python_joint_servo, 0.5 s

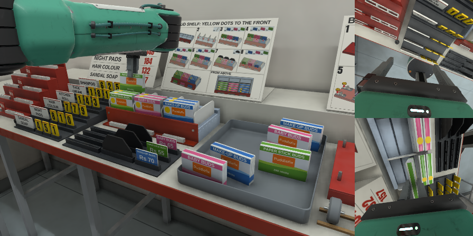R joints 85 18 -80 59 -89 101 -35, 715 -118 1004, -19 5 -98, -96 22 20, 18. L joints 76 45 -57 107 87 -115 58, 557 250 1102, 0 0 -100, 0 -100 0, 110. Torso joints 657. Base. Camera -194 -627 1226, 87 32 -38, 33 -94 -5
right.servo_j([1.478, 0.312, -1.395, 1.034, -1.557, 1.756, -0.614])
right.gripper.move(0.018)
left.servo_j([1.327, 0.793, -0.989, 1.867, 1.515, -2.006, 1.011])
left.gripper.move(0.110)
torso.move(0.657)
base.move(0.000, 0.000, 0.000)

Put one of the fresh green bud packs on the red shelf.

right.servo_j([1.439, 0.322, -1.408, 1.048, -1.575, 1.717, -0.617])
right.gripper.move(0.014)
